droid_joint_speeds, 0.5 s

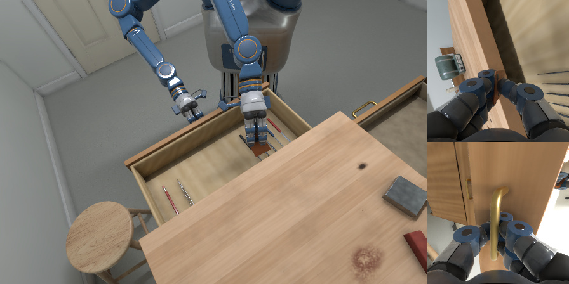R joints 67 90 54 107 -21 -6 -94, 537 -98 45, 67 66 -34, 25 24 94, 0, tips 0 -8 114, 16 0 116, -16 0 116. L joints -59 87 -70 103 -28 -17 92, 634 106 167, 78 23 -58, -55 -17 -82, 0, tips 0 9 114, 15 -8 120, -15 -8 119. Torso joints 180. Camera 976 131 705, -49 -21 -85, -22 97 -11

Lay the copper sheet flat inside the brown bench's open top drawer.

[0.00, 0.00, 0.00, 0.00, 0.00, 0.00, 0.00, 1.00, 0.000, 0.000, 0.000, 0.000, 0.000, 0.000, 0.000, 0.000, 0.000, 0.50, -0.09, 0.60, -0.82, -0.18, 0.75, -0.07, 1.00, 0.000, -0.008, -0.008, -0.002, 0.011, -0.011, -0.001, 0.012, -0.011, 0.000]
